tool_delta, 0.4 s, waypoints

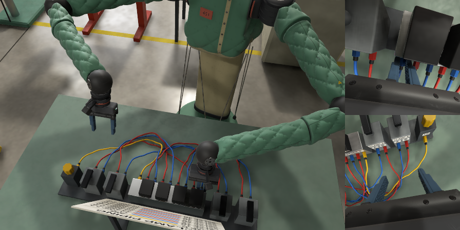R -273 923 635, -7 94 -34, -98 0 21, 70. L 117 1073 445, -5 97 -25, -98 0 20, 13. Base. Camera 1991, 0 79 61, 100 0 0

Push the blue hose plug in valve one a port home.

R501500501501499500500 L500499501500500500487 B500500500
